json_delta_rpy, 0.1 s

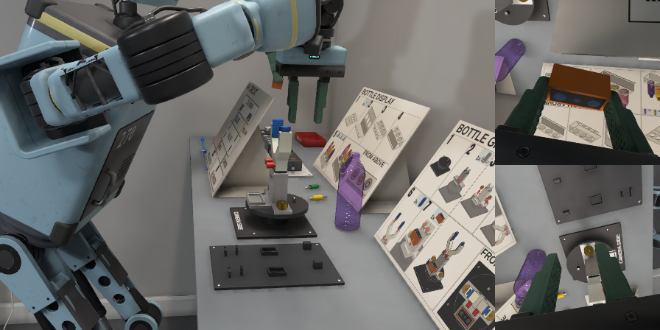R 498 -218 284, -2 8 -100, -98 -21 0, 36. L 439 166 313, 30 -9 -95, 3 100 -8, 55. Base. Camera 466 -1038 425, -8 96 -28, 100 9 3

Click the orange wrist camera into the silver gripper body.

{"left": {"position": {"x": -10.8, "y": -21.2, "z": 6.7}, "rotation": {"roll": -1.0, "pitch": 2.3, "yaw": 0.7}, "grip": 0.41}}
